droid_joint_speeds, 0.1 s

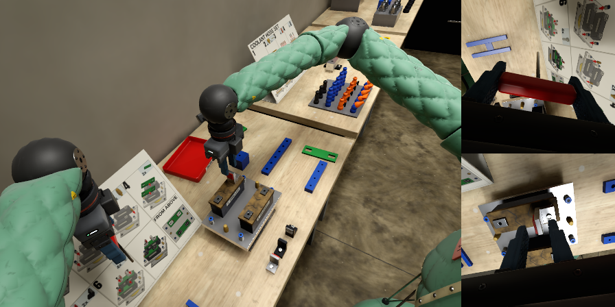R joints 110 27 -94 104 -72 90 -103, 702 22 200, 0 0 -100, -2 -100 0, 28. L joints 135 51 -123 99 -63 90 105, 755 349 280, 0 0 -100, 91 -42 0, 83. Torso joints 480. Base. Camera 376 408 738, 45 -56 -70, -83 -54 -11

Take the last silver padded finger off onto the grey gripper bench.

[-0.07, 0.00, -0.03, 0.06, -0.08, -0.06, 0.05, 0.75, 0.00, 0.00, 0.00, 0.00, 0.00, 0.00, 0.00, 0.45, 0.001, 0.000, 0.000, 0.00]
